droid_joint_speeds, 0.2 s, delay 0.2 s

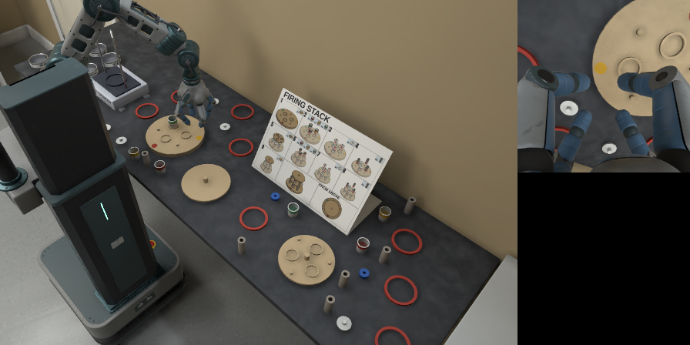R joints 76 55 30 108 0 42 -116, -151 -449 862, 0 0 -100, 96 -26 0, 53, tips 0 -36 157, 36 0 157, 0 36 158, -36 0 158. Torso joints 593. Base. Camera -1166 253 1907, 47 -48 -74, -71 -71 0

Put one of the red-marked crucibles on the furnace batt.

[0.00, 0.00, 0.00, 0.00, 0.00, 0.00, 0.00, 0.67, 0.000, 0.000, 0.000, 0.000, 0.000, 0.000, 0.000, 0.000, 0.000, 0.000, 0.000, 0.000, 0.000, -0.050, 0.000, 0.00]
